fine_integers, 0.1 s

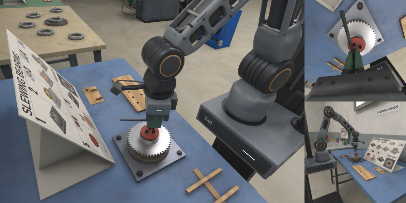R 429 -59 123, 1 0 -100, -51 -86 0, 5. Base. Camera 652 214 482, -47 -61 -63, -83 55 8
42884,-5898,12336,-30295,8215,-76,455,0,0,0

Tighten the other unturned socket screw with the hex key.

42782,-5841,12427,-30893,5537,-71,46,-9,0,0
